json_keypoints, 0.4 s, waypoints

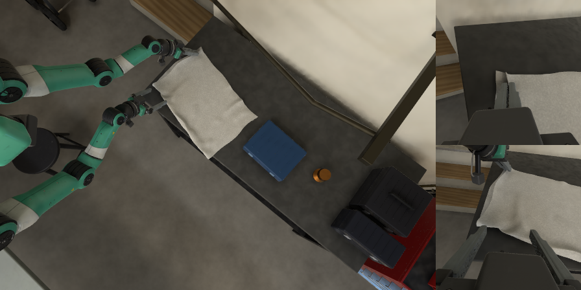R 335 294 67, 51 56 -66, 74 -67 0, 80. L 515 517 27, 69 22 -69, 49 -84 22, 2. Base. Camera 587 -144 1139, 0 19 -98, 100 -6 -1
{"right": {"points": [274.4, 227.1, 145.5, 298.5, 327.7, 66.7, 372.3, 260.3, 66.7]}, "left": {"points": [432.7, 491.1, 110.3, 520.3, 508.2, 29.4, 509.6, 526.6, 24.6]}, "base": [0.0, 0.0, 0.000]}

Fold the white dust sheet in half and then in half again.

{"right": {"points": [312.0, 228.8, 109.7, 351.1, 313.3, 30.7, 386.6, 284.4, 30.6]}, "left": {"points": [434.2, 491.2, 111.4, 520.7, 509.2, 29.6, 510.9, 526.1, 25.3]}, "base": [0.1, -0.1, 0.000]}
